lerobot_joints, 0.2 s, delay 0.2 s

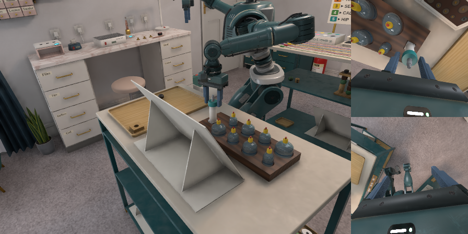R joints 113 52 -77 105 -67 115 -120, 389 -235 337, 0 0 -100, 0 -100 0, 110. L joints 71 121 -79 118 -84 81 -126, 209 541 125, 0 0 -100, 84 -54 0, 50. Torso joints 334. Base. Camera 185 1397 558, 18 -85 -50, -98 -16 -9
{"right_j1.pos": 112.6, "right_j2.pos": 51.7, "right_j3.pos": -77.3, "right_j4.pos": 105.3, "right_j5.pos": -66.6, "right_j6.pos": 114.6, "right_j7.pos": -119.6, "right_grip.pos": 100, "left_j1.pos": 70.7, "left_j2.pos": 121.3, "left_j3.pos": -79.0, "left_j4.pos": 117.8, "left_j5.pos": -83.9, "left_j6.pos": 80.7, "left_j7.pos": -125.7, "left_grip.pos": 45, "t1.pos": 334.5, "forward.pos": 0.0, "left.pos": 0.0, "turn_left.pos": 0.0}

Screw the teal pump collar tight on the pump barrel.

{"right_j1.pos": 112.5, "right_j2.pos": 51.8, "right_j3.pos": -77.4, "right_j4.pos": 105.4, "right_j5.pos": -66.7, "right_j6.pos": 114.5, "right_j7.pos": -119.7, "right_grip.pos": 100, "left_j1.pos": 68.5, "left_j2.pos": 121.3, "left_j3.pos": -78.1, "left_j4.pos": 117.3, "left_j5.pos": -83.1, "left_j6.pos": 79.5, "left_j7.pos": -78.2, "left_grip.pos": 45, "t1.pos": 334.9, "forward.pos": -0.1, "left.pos": -0.1, "turn_left.pos": 0.0}
